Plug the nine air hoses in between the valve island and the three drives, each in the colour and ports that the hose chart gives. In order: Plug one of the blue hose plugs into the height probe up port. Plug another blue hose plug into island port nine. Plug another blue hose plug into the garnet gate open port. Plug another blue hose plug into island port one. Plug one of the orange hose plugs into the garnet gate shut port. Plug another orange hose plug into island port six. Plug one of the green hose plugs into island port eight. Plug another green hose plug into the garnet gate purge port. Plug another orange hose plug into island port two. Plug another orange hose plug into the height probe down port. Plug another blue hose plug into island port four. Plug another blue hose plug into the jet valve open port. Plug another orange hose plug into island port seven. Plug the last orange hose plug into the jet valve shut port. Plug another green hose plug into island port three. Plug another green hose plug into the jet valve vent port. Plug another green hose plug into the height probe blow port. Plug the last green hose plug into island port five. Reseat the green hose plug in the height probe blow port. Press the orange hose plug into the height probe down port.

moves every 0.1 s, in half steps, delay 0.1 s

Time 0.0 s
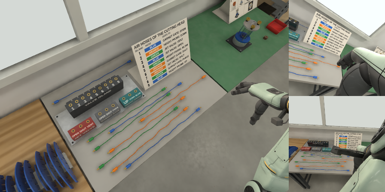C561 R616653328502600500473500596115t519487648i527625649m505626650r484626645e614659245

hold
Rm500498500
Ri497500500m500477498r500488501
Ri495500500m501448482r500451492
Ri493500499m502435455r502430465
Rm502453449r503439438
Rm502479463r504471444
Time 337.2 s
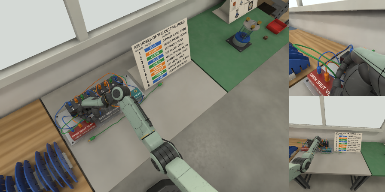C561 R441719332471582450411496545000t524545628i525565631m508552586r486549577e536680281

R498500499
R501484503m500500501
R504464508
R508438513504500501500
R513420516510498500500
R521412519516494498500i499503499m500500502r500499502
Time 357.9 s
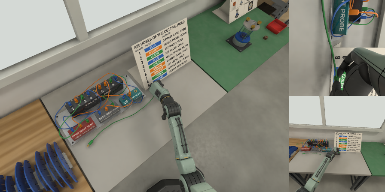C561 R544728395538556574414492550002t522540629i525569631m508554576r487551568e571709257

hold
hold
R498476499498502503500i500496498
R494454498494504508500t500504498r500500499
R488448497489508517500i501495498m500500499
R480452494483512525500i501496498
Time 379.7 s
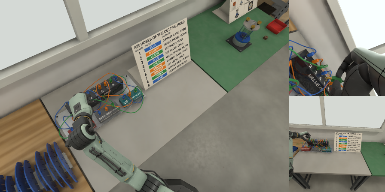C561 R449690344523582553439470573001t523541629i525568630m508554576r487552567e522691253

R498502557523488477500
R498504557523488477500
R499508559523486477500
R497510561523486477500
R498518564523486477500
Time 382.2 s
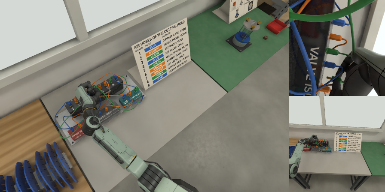C561 R449704376535537586413479544001t523541628i524569630m508554576r487551568e525688260

R497508501504500491500t500505498i501495498
R494516498507500483500t500506498
R494516498505500489500i501494497r500501499
R498514499t500507497i501493497m500500499
R502516501t500508496i501492496
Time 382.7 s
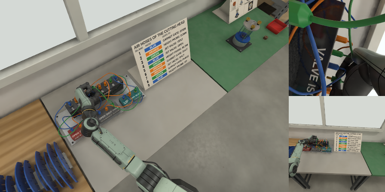C561 R448706375537531587411484543001t523542629i524569631m508554576r487551568e523687260

R502516501t501510496i502491496
R502516501t501511495i502489495
R501520503t501512495i502488494
Rt502513494i503487493
hold
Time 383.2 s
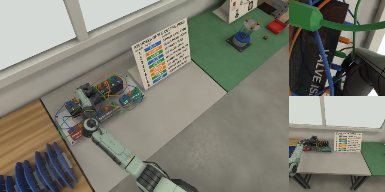C561 R448708375537531588411484543000t521542628i524569631m508554576r487552567e523686261

Rt503513494
Ri500486492
hold
hold
hold
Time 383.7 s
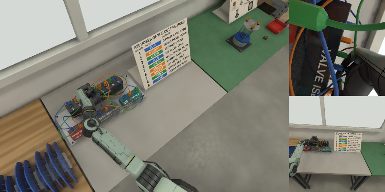C561 R448709376537532587411484543000t519542629i524568631m508554576r487552567e523687261

hold
hold
hold
hold
R497508501
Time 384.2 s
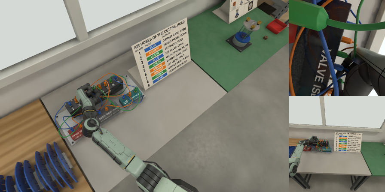C561 R448709376537532587411484543000t519542629i524568631m508554576r487552567e523687261

hold
hold
R497512501
R497516501
hold
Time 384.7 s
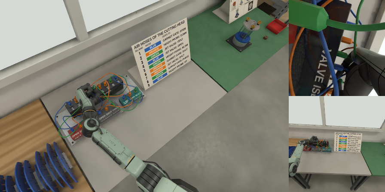C561 R448709376537532587411484543000t519542629i524568631m508554576r487552567e523687261

hold
R498514499
hold
R497512501
hold
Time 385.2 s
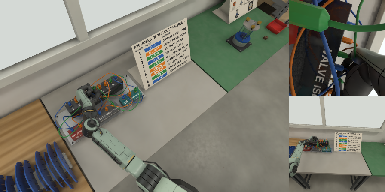C561 R448709376537532587411484543000t519542629i524568631m508554576r487552567e523686261

R498516499
R498520499
hold
R497518501
hold
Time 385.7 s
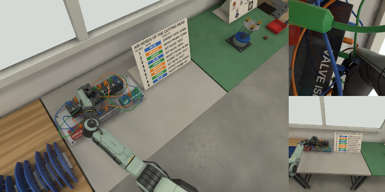C561 R448710376537532587411484543000t519542629i524568631m508554576r487552567e523686261

hold
R498514499t505514493
R498512499t504510495i502491494m500499503r500499503
R499506502t503502498i500500497m500498508r500497508
R501498503t503496500i499506499m500499509r500498507
R501490503t503495500i499507500m499500508r500497508
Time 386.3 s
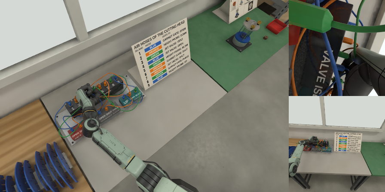C561 R448710376537532587411484543000t520542628i524568631m509553579r487551570e523687261

R502486504i499507501m499501509r500499506
R504482505t501496501m499500507
R505478503i500501500m500501506
R505478503i500499500m500500501
R503482502m500500499
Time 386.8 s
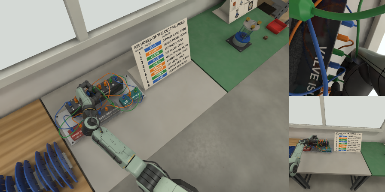C561 R449705376537531587411485543009t523536629i523577631m508552591r487548580e523687261

R501488503t499501500m500500498
hold
Rt499502500m500500499
hold
Ri500498500
Rt500504500i500495500
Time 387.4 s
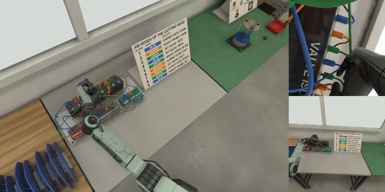C561 R449703377537531587411485543007t522537629i524575631m508553590r487548580e523687261

hold
R498502499i501495500
R498504499t500503500i500496500
hold
R500502500t500503500i500498500
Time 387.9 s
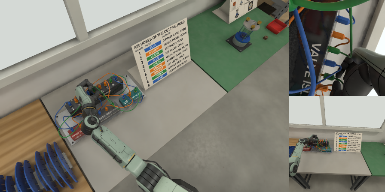C561 R449703377537531587411485543000t522542629i524569631m508552590r487548580e523687261

Rt500500499i500498499
R503502499t501505497i501494497m500500498r500500498
R501506498t501509495i502491495m500500496r500500496
R501512498i502491496
R500518500t501503499i501496499m500500496r500500496
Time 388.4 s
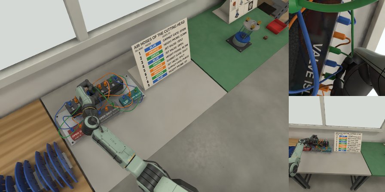C561 R449704377537531588411484543000t522546627i525564629m508552586r487548576e523687261

R500524500m500500496r500500497
R500526500m500500496r500500497
R502528501t501501500i500498500m500500496r500501497
R501524503t501500500m500500496r500501497
Ri500499500m500501499r500502498
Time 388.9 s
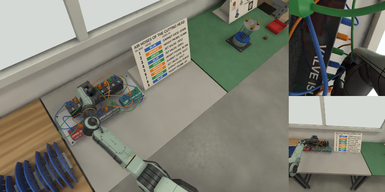C561 R449706377537531588411484543000t521546627i525565630m508553581r487549572e523687261

R500510500t501500500i500499500m500500502r500500501
R500502500m500500504r500500503
R500500500t501499500m500500504r500499504
Rm500500504r500499504
Rm500500503
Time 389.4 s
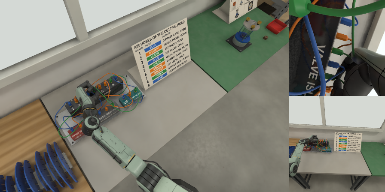C561 R449705377537531587411485543000t522544628i525565630m508553583r487549574e523687261

Ri500500501m500500503r500500502
Rr500500502
Rt501500500m500500502
Rt501500501
hold
R499498502t500496502i499505501m500500501r500500501
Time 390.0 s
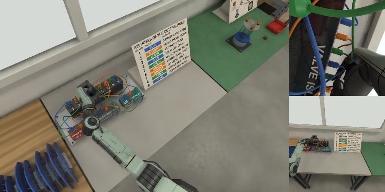C561 R449705377537531587411485543000t522544628i525565631m508552587r487549578e523687261

R499494502t500487503i498516502
R496490492t499482503i497521501m500500502r500500502
R493484478t500481501
R488476468i498512499
R486468467t500494499
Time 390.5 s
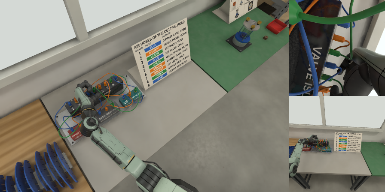C561 R448704374537531587411485543022t522527631i522585633m508552589r487549579e523687260

R486456474
R490446483i500501500
R496440492
R498442496
R499462497
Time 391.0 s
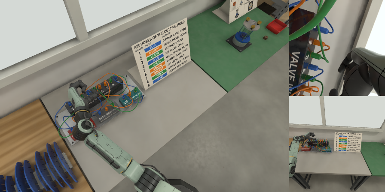C561 R445691368537531588411485543031t522521630i521591632m508552590r487549580e521687257

hold
R500500500
hold
hold
R523504506498502503500t500502498i500498498
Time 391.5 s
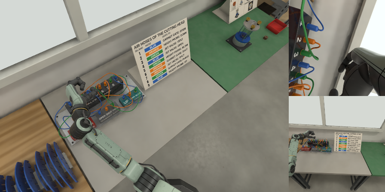C561 R445686368537531587411485543031t522521630i522591632m508552590r487549580e521687257

R545506511496502507500t501506498i501495498
R559508516488506514500t500509499i501492499
R564508516482510524500t500511500i501490500
R559508516479512527500i500495500
R553504514479512527500t500501500i500495500
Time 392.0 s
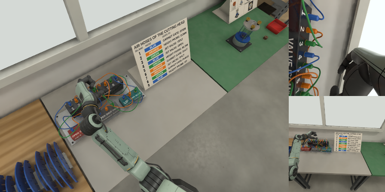C561 R457688371537543583415479549019t522530629i523583630m508552590r487549580e527691259

R549502514479512527500
R547504512479512527500t500499499i500498500
R544504513479510527500t500502500
R544502513479510527500t500500499i500498499
R543502515479512527500t501504498i501494498m500500498r500500498
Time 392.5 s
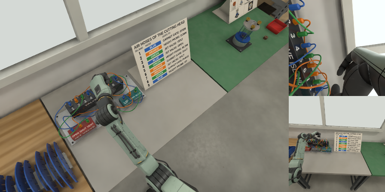C561 R471691374529569567429468563014t522533629i523578631m508552590r487549580e535693264

R542504514479512527500t500502500i500499500m499500500r500499500
R542504514479512527500t500503500i500498500m500500499r500500499
R542504514479512527500t500500501i499503501m500500501r500500501
R540500512479510527500
R538498511479510527500
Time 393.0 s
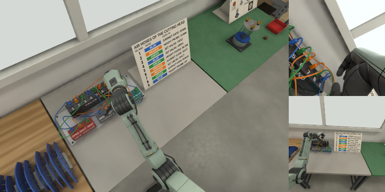C561 R481692376516585550444466576009t522535628i524576630m508552589r487548579e540693268

R538498511479512527500
R541502511479512527500
R541504511479510527500
R538506511479510527500
R540508512479510527500
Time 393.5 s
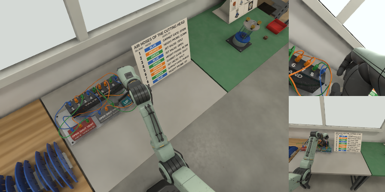C561 R492693379494595530463470588011t522535629i523578630m508552589r487548580e549693274

R540512512478510526500
R540514512479512527500
R538518511479512527500
R538526511479510527500
R535532509479510527500
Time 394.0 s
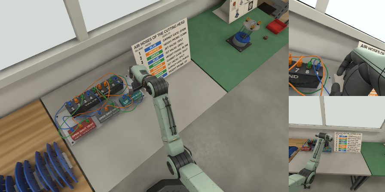C561 R500697381473595514478480596011t522535629i523578630m508552589r487548580e556693277

R527544506479510527500
R517552507480512525500
R507558504480512525500
R497560501483510525500
R496556499490506515500
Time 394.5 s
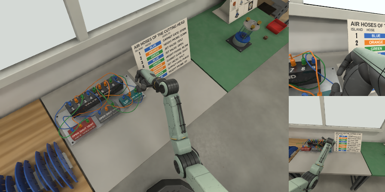C561 R505709382450587499491496600011t522535629i523578630m508552589r487548580e564696277

R494544501496502507500
R494524501
hold
hold
hold
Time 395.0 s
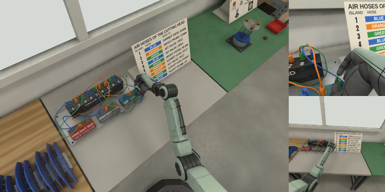C561 R504718382444583496494500600011t522534629i523578630m508552589r487548580e565698275

Rt500504500i501497500
R499502502t500505500i501495500
R499504502
R499504502i500495500
R499504502i500495500
R500504500i500495500
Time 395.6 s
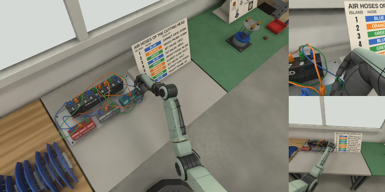C561 R504718382444583497494500600005t523538629i524573630m508552589r487548580e565698275

R500504500t500503500i500499500
Rt500504500i500501500
R498506499t500505500
R498510499t499505500
R499514502t499500499i500499499
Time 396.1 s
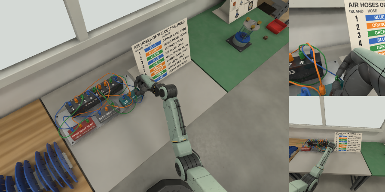C561 R504719382444583496494500600002t523541629i524571631m508552589r487548580e565698275

R499518502t500503498i501494498m500500499r500500499
R500522500t501509495i502489495m500500496r500500497
R498522499t501516492i503484492r500500496
R498518499t501516492m500500496
R500510500m500500496r500500497
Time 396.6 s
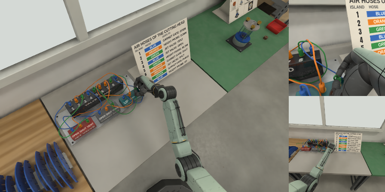C561 R503722382444583497494500600000t523542628i525570630m508552586r487549577e565698274

R502494501m500500496r500500497
R503482502m500500496r500500497
R502480504t501514493m500500496r500501497
Rt501516492i503484491m500500496r500501497
R502484501t502516492m500500497r500501497
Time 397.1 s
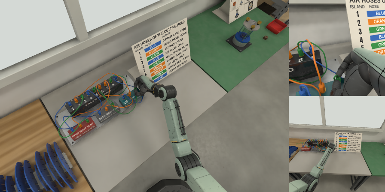C561 R504722382444583496494501600000t522542629i524570631m508553580r487549572e565698274

Rt502515492i503485491m500501497r500501497
Rt502514493i503486492
Rt502513494i503487493r500501498
Rr500502499
Rt502512494i502488493
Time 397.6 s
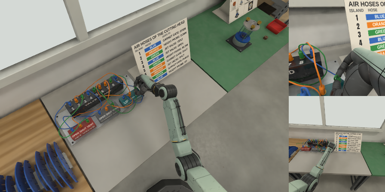C561 R504720383444583496494500600000t522542629i525569632m508554576r487550568e565698275

hold
Rt501509496i500491495m500500502r500499502
R500500500t501503498i500499497m500500507r500497507
Rt500497500i499505499m500498510r500498508
Rt500496500i500506499m500500507r500499507
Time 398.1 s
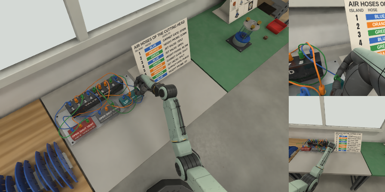C561 R504720383444583496494500600001t522542629i524570631m508553578r487551570e565698275

Rt499495501i499505500m500500507r500499506
Rt500496500
Rt500497500i499500500
Ri500499500
R500494500t500500501m500500501
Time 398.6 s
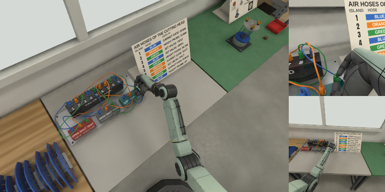C561 R504720383444583496494500600009t522536628i523576631m508553589r487548579e565698275

R502484501t500501500
R501476503
R499478502t500501500
R500484500
hold
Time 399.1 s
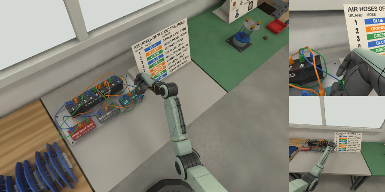C561 R504716383444583497494500600008t522537629i524575631m508552590r487548579e565697276

R500498500
hold
hold
Ri500499500
R498500499t500504500i501495500
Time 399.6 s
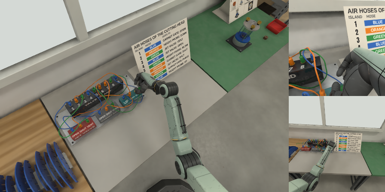C561 R504715383444583496494500600007t522537629i524575631m508552590r487548579e565697276

hold
Ri501495500
Rt500503500i500496500
hold
Rt500503500
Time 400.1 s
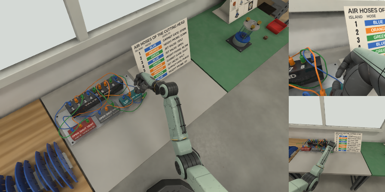C561 R504715383444583496494500600000t522542629i524569631m508553590r487548579e565697276

Rt500500499i500498499
Rt500504497i501494497m500500498r500500498
Rt500502500i500499500m499500500r500500501
Rt500502499i500498499m500500499r500500499
R500502500t500500502i500503502m500500501r500500501
Rt500500501i500502501
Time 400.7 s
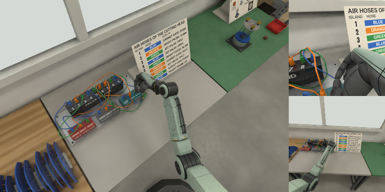C561 R504715383444583496494500600000t523545628i525565630m508552589r487548579e565697276

R500502500
R500502500
hold
R498504499
R499512497
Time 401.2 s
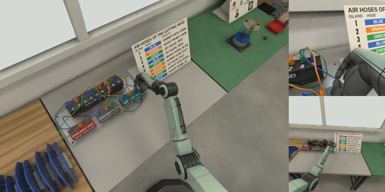C561 R504715383444583496494500600000t523545629i525567631m508552589r487548579e565697276

R502520497
R499528497
R497532498
R497528498
R498520499
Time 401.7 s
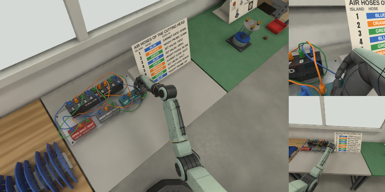C561 R503722382444583496494500600000t523545629i525567631m508552589r487548579e565698274

R500512500
R500502500
R502484501
R504468501
R504474501
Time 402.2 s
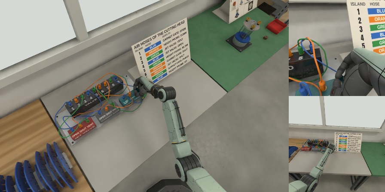C561 R503723382444583496494500600000t523545629i525567631m508552589r487548579e565698274

hold
hold
R500480500501500496500t500499500i500502500
R503460499502498489500t500495500i499505500
R509460497505496482500t500492500i499508500
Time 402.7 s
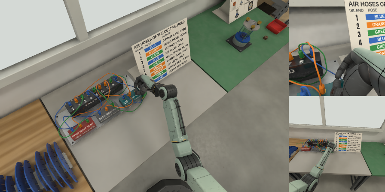C561 R504718382445584497494500600000t523545629i525568631m508552589r487548580e565698275

R518470495506494473500t499489501i498510500
R524476497508492467500t500489501i499511500
R524484497506492466500t500491500i499509500
R521496497506492466500
R519506496508492467500
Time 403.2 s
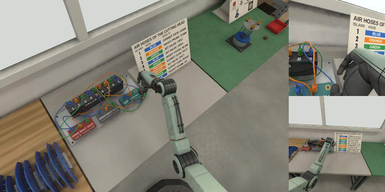C561 R510711381468595500488496599017t522531629i523582631m508552589r487548580e562695277

R515514496508492467500
R509520497508492467500
R507522497508492467500
R507524497508492467500
R508526496508494467500
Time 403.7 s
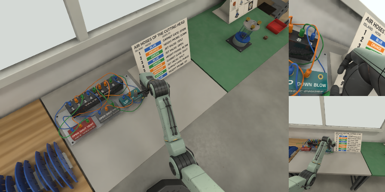C561 R515715381499600506479494598020t522529629i523584631m508552589r487548580e557695276

R508526496508494467500
R507530497508492467500
R507536497508492467500
R506540499506496477500
R501538498504498491500
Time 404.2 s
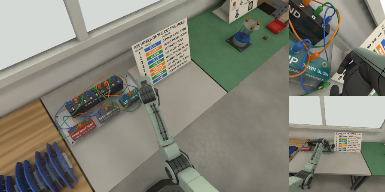C561 R519723381529594515470495595020t522529629i523584631m508552589r487548580e553696272

R502538501
R502538501
R500532500
R501526498
R501516498
